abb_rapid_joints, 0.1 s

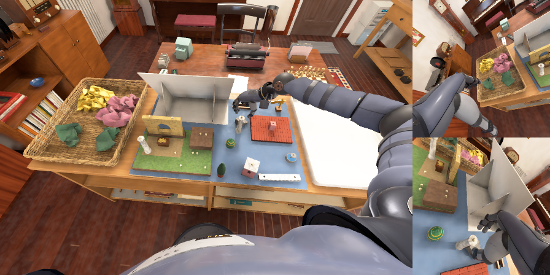R joints 64 58 -80 87 89 -41 -21, 581 -279 153, 0 0 -100, 73 69 0, 42, tips 15 18 124, 24 75 125, 6 75 125, -10 40 66, -22 39 60. L joints 6 74 39 117 81 -102 17, 397 463 464, 0 0 -100, -100 0 0, 96, tips 15 12 123, 21 -106 124, 4 -106 125, -13 -107 122, -28 -104 102. Torso joints 826. Base. Head -11 56. Camera 119 -14 705, 55 -11 -83, -20 -98 0
T_ROB_R: MoveAbsJ [63.8,57.6,-80.5,86.8,89.2,-41.2,-20.6], vmax, fine, tool0;
T_ROB_R: g_MoveTo 41.9;
T_ROB_R: Set_thumb [14.5,18.2,124.3];
T_ROB_R: Set_index [23.7,74.8,125.0];
T_ROB_R: Set_middle [6.1,75.5,125.0];
T_ROB_R: Set_ring [-9.7,39.9,65.7];
T_ROB_R: Set_little [-21.7,39.2,59.5];
T_ROB_L: MoveAbsJ [6.4,74.2,38.7,116.7,80.9,-102.3,16.6], vmax, fine, tool0;
T_ROB_L: g_MoveTo 96.0;
T_ROB_L: Set_thumb [15.0,12.0,123.1];
T_ROB_L: Set_index [21.1,-105.6,124.2];
T_ROB_L: Set_middle [4.0,-106.2,125.3];
T_ROB_L: Set_ring [-12.6,-106.9,121.5];
T_ROB_L: Set_little [-28.2,-104.4,102.2];
Set_torso [826.2];
Set_base [0.0,0.0,0.0];
Set_head [-11.5,56.1];

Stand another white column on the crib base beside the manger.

T_ROB_R: MoveAbsJ [63.5,57.3,-80.5,86.5,89.0,-40.9,-20.7], vmax, fine, tool0;
T_ROB_R: g_MoveTo 42.0;
T_ROB_R: Set_thumb [14.7,18.5,124.3];
T_ROB_R: Set_ring [-9.7,39.9,65.1];
T_ROB_R: Set_little [-21.6,39.2,59.6];
T_ROB_L: MoveAbsJ [6.4,74.1,38.7,116.7,80.9,-102.3,16.6], vmax, fine, tool0;
